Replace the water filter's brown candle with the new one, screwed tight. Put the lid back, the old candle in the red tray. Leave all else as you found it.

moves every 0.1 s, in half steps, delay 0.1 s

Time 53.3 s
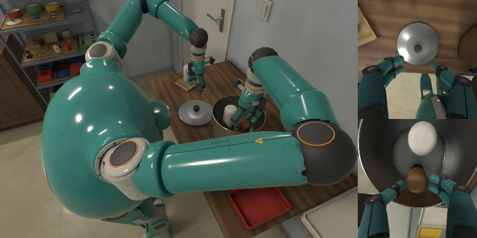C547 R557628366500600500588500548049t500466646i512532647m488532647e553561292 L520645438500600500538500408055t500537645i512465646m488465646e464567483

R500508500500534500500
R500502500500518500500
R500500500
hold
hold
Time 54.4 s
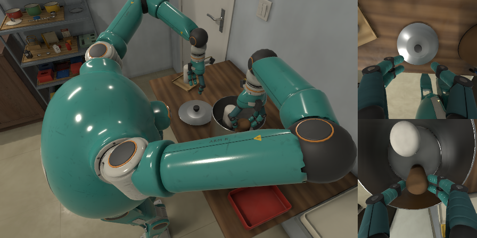C547 R557629366500600500598500522043t500467646i512528647m488528647e552561292 L520645438500600500538500408055t500537645i512465646m488465646e464567483

Rt500534487i500478492m500477492
Rt500536485i500475491m500474491
Ri500474491m500474490
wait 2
R502500501501486498500
R502500501501472498500
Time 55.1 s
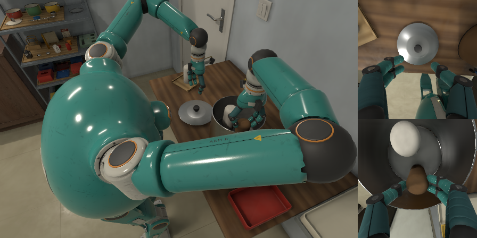C547 R557630366500600500597500523039t500471645i512527646m488527646e553561292 L520645438500600500538500408055t500537645i512465646m488465646e464567483

R502498501500456500500e501502498
R502498501500440500500
R502498501501422498500
R502498501501410498500
R501498503500404500500e504510499
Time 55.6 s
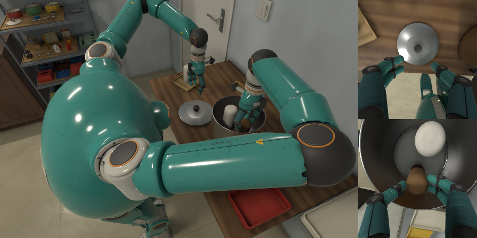C547 R557629366500600500563500577039t500471645i512527646m488527646e554564292 L520645438500600500538500408055t500537645i512465646m488465646e464567483

R499498502500404500500
R500498500500404500500
R500498500502404501500e503512497
R499498502502404501500
R499496502501406498500
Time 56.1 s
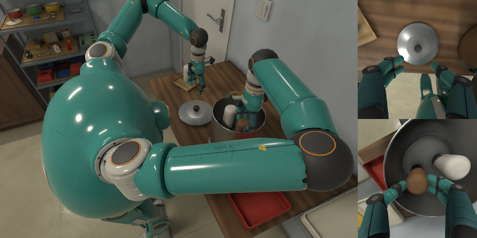C547 R557629366500600500477500597039t500471645i512527646m488527646e555567292 L520645438500600500538500408055t500537645i512465646m488465646e464567483

R499496502500416500500e503506499
R499496502502430501500
R499494502502448501500
R498494499500464500500
R499494502500482500500
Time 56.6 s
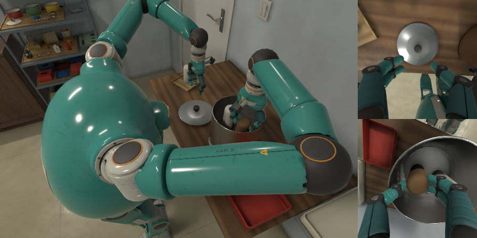C547 R557629366500600500427500568039t500471645i512527646m488527646e556570292 L520645438500600500538500408055t500537645i512465646m488465646e464567483

R499494502500494500500
hold
R498496499
R498496499502498501500
R498494499502488501500
R498494499500476500500
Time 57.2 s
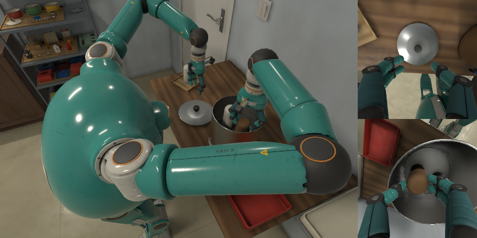C547 R557629366500600500424500565039t500471645i512527646m488527646e556570292 L520645438500600500538500408055t500537645i512465646m488465646e464567483

R500494500500460500500
R499494502500446500500e500502500
R498494499500430500500
R498494499499418502500
R500496500499414502500e503508499
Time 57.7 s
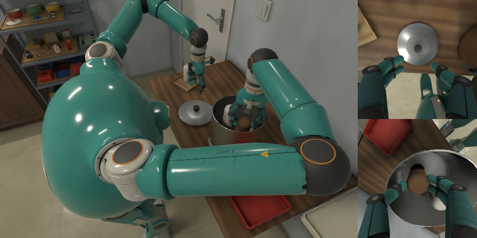C547 R557629366500600500402501520039t500471645i512527646m488527646e556572292 L520645438500600500538500408055t500537645i512465646m488465646e464567483

R500496500502414501500
R499494502502424501500
R497494501500438500500
R498494499500454500500
R500494500499468502500
